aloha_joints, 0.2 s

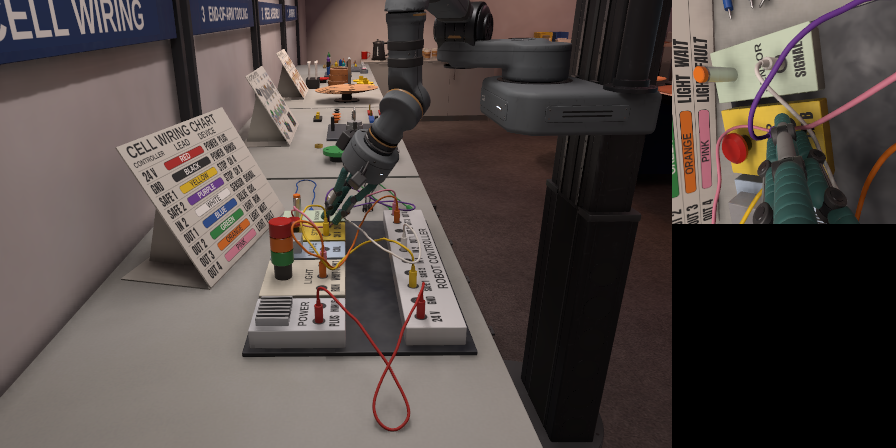R joints 19 -78 60 122 98 -40 42, 497 113 72, 48 -30 -83, -79 -55 -26, 16. Torso joints 859. Base. Camera 458 1173 475, 3 -93 -37, -100 -2 -2
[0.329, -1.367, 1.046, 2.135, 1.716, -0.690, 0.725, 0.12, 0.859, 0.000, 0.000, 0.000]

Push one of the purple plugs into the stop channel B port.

[0.335, -1.365, 1.070, 2.115, 1.698, -0.681, 0.729, 0.07, 0.859, 0.000, 0.000, 0.000]
